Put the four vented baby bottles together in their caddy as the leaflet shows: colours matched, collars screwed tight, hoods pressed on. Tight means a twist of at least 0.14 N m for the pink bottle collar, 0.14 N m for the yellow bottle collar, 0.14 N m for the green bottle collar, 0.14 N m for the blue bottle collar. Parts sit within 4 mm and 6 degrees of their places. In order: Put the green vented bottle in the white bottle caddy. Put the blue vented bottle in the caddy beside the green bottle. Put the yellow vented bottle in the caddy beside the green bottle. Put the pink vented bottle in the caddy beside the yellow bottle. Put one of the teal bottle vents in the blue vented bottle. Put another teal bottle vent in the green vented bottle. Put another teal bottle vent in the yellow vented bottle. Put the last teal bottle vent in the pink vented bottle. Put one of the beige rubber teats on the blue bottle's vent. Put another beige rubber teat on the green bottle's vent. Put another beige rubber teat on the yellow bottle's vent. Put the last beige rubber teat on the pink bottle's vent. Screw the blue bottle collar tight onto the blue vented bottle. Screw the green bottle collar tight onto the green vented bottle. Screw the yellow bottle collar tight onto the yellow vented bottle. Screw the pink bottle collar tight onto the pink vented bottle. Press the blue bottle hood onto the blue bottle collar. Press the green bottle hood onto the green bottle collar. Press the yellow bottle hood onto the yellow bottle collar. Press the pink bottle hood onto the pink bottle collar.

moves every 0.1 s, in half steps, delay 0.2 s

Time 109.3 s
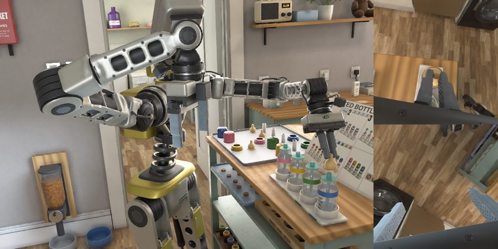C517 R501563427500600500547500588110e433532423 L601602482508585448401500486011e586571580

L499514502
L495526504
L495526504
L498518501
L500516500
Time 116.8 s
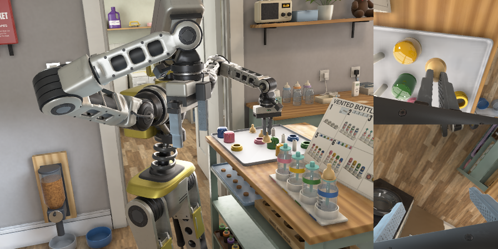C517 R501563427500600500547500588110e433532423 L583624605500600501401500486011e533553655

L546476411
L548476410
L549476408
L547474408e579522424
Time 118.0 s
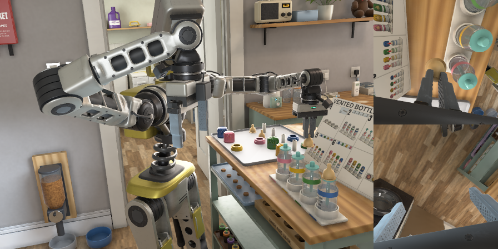C517 R501563427500600500547500588110e433532423 L606608543500600501401500486011e582570609

L471482402e514466417
L470480400
L473482404
L477498425
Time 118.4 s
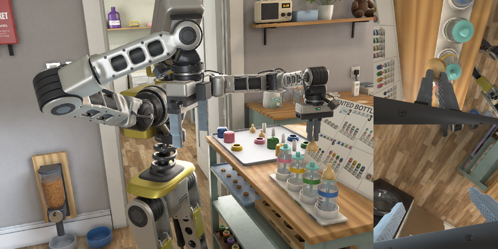C517 R501563427500600500547500588110e433532423 L602603522500600501401500486011e587563590

L480514451
L489514476
L496506493
hold
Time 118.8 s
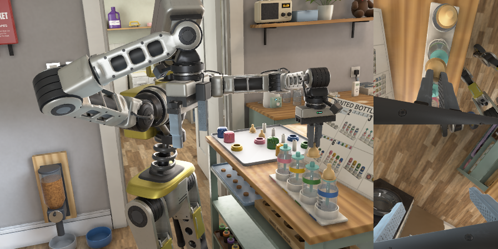C517 R501563427500600500547500588110e433532423 L596603505500600501401500486011e586562575

L500500500
L500502500
L499512498
L499522498
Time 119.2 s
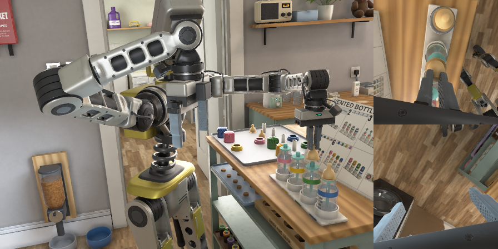C517 R501563427500600500547500588110e433532423 L596603504500600500401500486011e586562574

L500522500
L498518501
L500514500
L500512500
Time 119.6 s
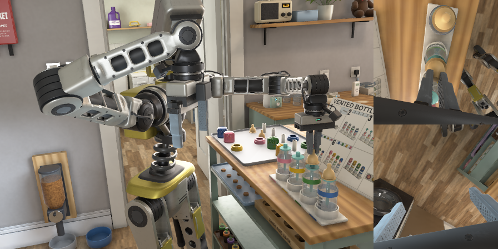C517 R501563427500600500547500588110e433532423 L596607504500600500401500486011e586564574

L500512500
L500512500
hold
hold
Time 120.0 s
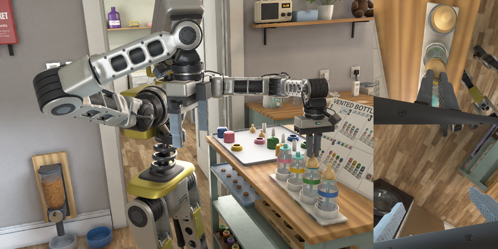C517 R501563427500600500547500588110e433532423 L596610504500600500401500486011e586565575

hold
L500500500500500500519
hold
hold
hold
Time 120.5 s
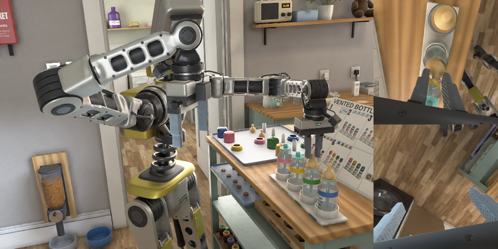C517 R501563427500600500547500588110e433532423 L596610504500600500401500486030e586566575

L499486504
L501458510
L499450534
L492468569
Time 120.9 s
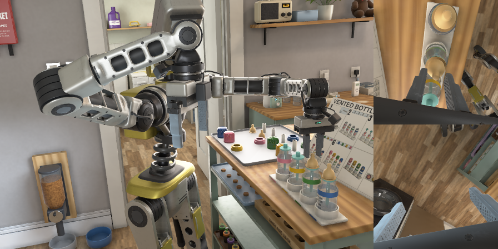C517 R501563427500600500547500588110e433532423 L596608505500600500401500486030e586565575

L493490593500500500504
L495506603
L496512607
L495514609
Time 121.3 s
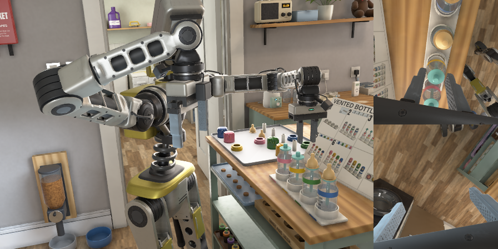C517 R501563427500600500547500588110e433532423 L595602520500600500401500486034e587563587

L496512611
L498512611
L497514609
L494514605
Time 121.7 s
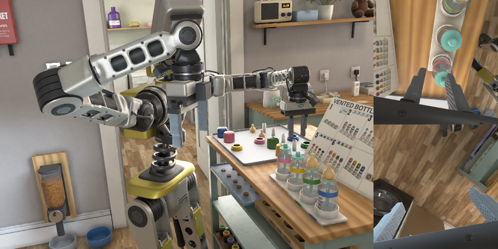C517 R501563427500600500547500588110e433532423 L594605541500600500401500486034e582565610

L493514604
L495516603
L497516602
L498516604
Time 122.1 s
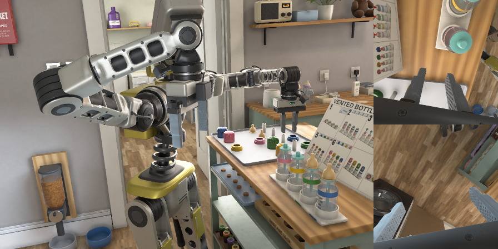C517 R501563427500600500547500588110e433532423 L593608567500600500401500486034e570565631

L496516607
L493514608
L490512607
L492514606
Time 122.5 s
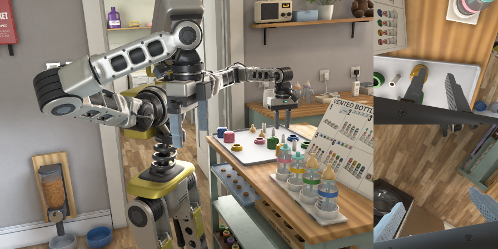C517 R501563427500600500547500588110e433532423 L592612589500600500401500486034e553562646

L494518605e425484527
L495522601e431488521
L498524598e446488513
L501526601e455490508
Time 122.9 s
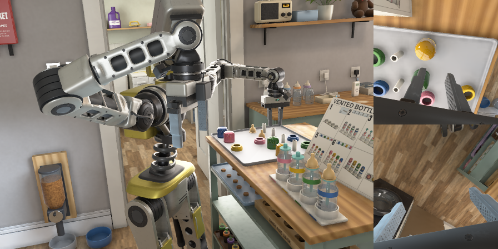C517 R501562427500600500547500588110e433532423 L590615612500600500401500486034e534557655

L500526604e457496508
L493526604
L491528602
L493530602
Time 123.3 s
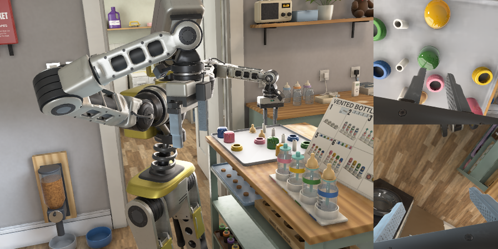C517 R501562427500600500547500588110e433532423 L590621634500600500401500486034e524556657

L499530600
L499532600e498508501
L498534590
L498530573
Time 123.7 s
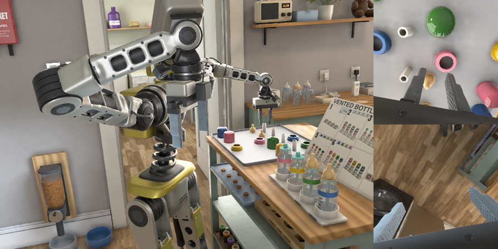C517 R501563427500600500547500588110e433532423 L589627656500600500401500486034e519555658

L499520548
L500508521
hold
hold
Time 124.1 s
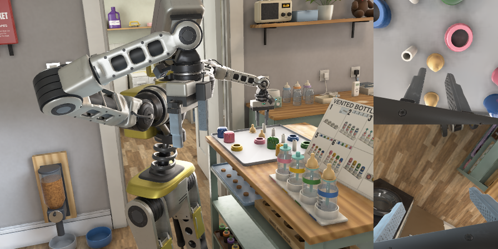C517 R501562427500600500547500588110e433532423 L589633670500600500401500486034e521556657

hold
L499524498
L498544499
L500546500
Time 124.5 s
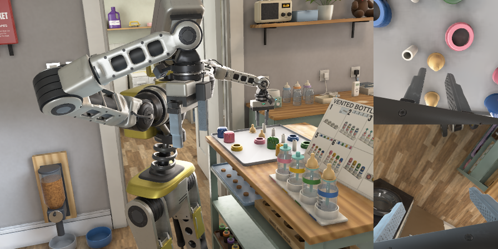C517 R501563427500600500547500588110e433532423 L589633670500600500401500486034e521556657

L499532502
L498518501
hold
hold
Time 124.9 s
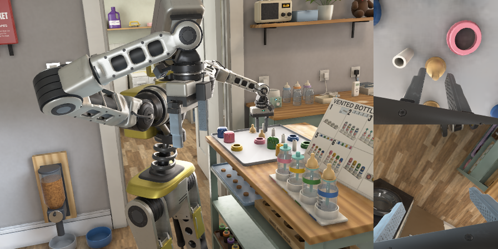C517 R501563427500600500547500588110e433532423 L588642670500600500401500486034e523557657

L500498500500500500466
hold
L500500500
hold
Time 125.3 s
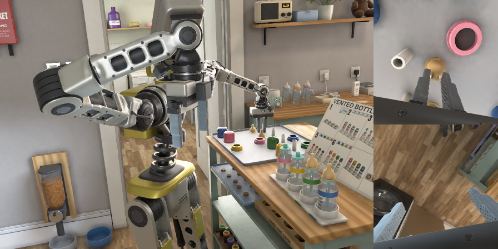C517 R501563427500600500547500588110e433532423 L588642670500600500401500486011e524557657

L502496499
L501470496e486500502
L501440489e476494503
L502420470e478488502
L506418446e484484500
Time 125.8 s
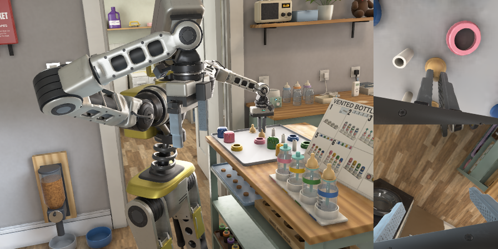C517 R501563427500600500547500588110e433532423 L588640670500600500401500486011e523557657

L505430422e485486500
L502446404e492494500
L502462396
L502472394
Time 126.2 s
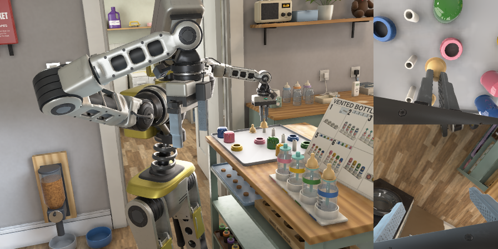C517 R501563427500600500547500588110e433532423 L589623659500600501401500486011e518554658

L501476392
L499478390
L502478389e544512494
L504476389e557518490
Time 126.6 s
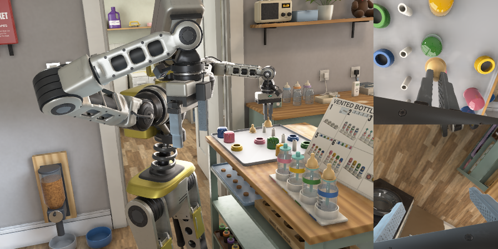C517 R501563427500600500547500588110e433532423 L589616636500600501401500486011e521554657

L502476389e565518486
L501476390
L501476390
L504474389
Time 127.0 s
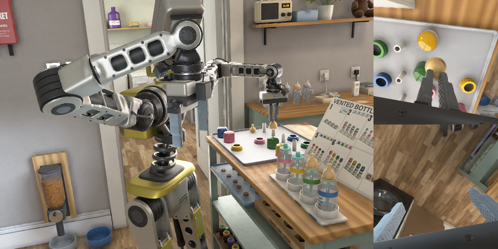C517 R501562427500600500547500588110e433532423 L590611612500600501401500486011e532557655

L506472388
L504472389
L501478390
L499486390e585512426
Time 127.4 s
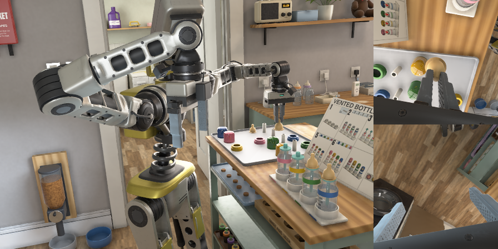C517 R501563427500600500547500588110e433532423 L590605588500600501401500486011e551561647

L502488394e576506423
L504488395
L504490393
L501494390e556492402
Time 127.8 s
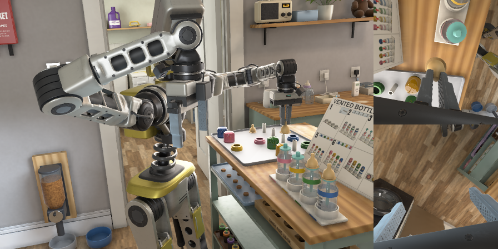C517 R501562427500600500547500588110e433532423 L590601565500600501401500486011e570564631

L500498388e546484404
L499502390e537486402
L499518413
L502528441
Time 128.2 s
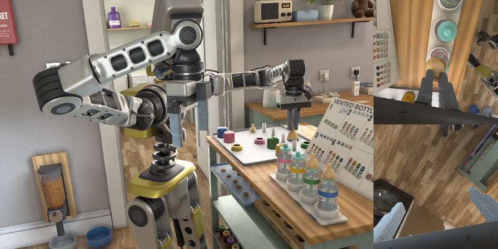C517 R501563427500600500547500588110e433532423 L591599541500600501401500486011e582562610

L503522472
hold
L500500500
hold
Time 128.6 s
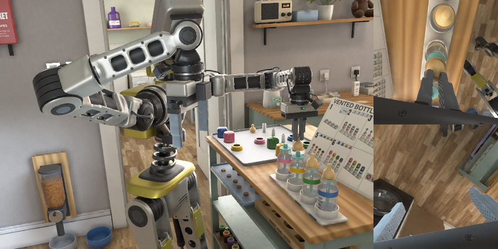C517 R501563427500600500547500588110e433532423 L591604527500600501401500486011e586563597

L500502500
L500512500
L499524498
L501524498
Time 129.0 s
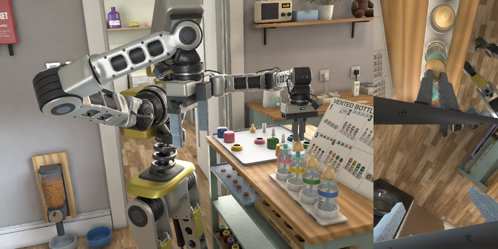C517 R501563427500600500547500588110e433532423 L591604527500600500401500486011e586563597

L502516499
L501510502
L501510502
L500512500
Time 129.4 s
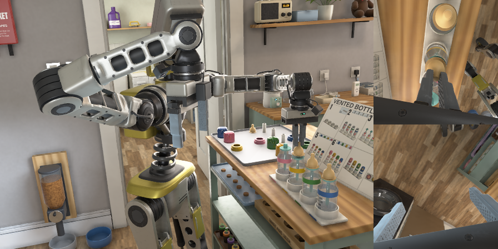C517 R501563427500600500547500588110e433532423 L591608527500600500401500486011e586565597

L500512500
hold
hold
L500504500
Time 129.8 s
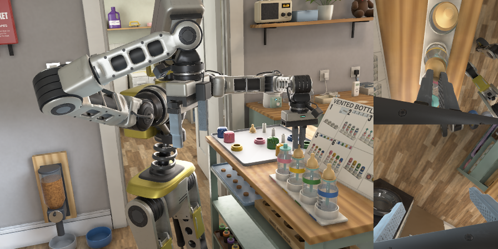C517 R501563427500600500547500588110e433532423 L591610527500600500401500486011e585566598

L498504499
hold
L499504498500500500519
hold
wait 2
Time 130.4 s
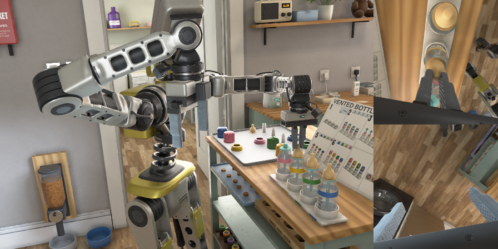C517 R501563427500600500547500588110e433532423 L591611527500600500401500486028e585567597

L499494502
L500470506
L499446519
L497456551
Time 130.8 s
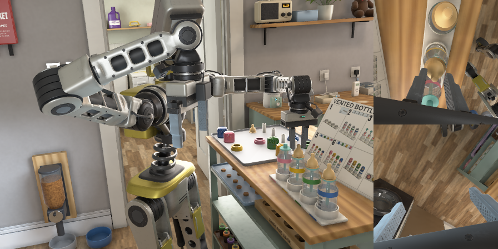C517 R501563427500600500547500588110e433532423 L591610527500600500401500486030e585567598

L496482584500500500504
L498506604
L498516606
L496520605
